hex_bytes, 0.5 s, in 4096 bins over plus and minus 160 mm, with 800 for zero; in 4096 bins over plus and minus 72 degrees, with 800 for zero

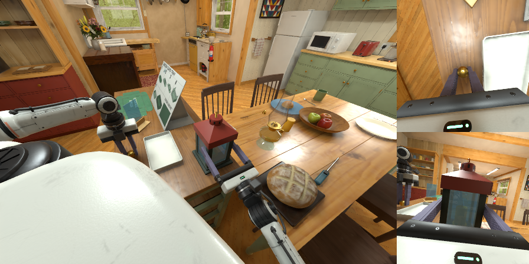R 75 390 360, -43 -17 89, 90 0 44, 112. L -305 472 387, 0 100 0, 90 0 45, 30. Base. Head 45 41. Camera 500, 0 66 75, 100 0 0

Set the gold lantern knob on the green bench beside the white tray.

8008008008008008002E380A803862800800800FF7800800800800800
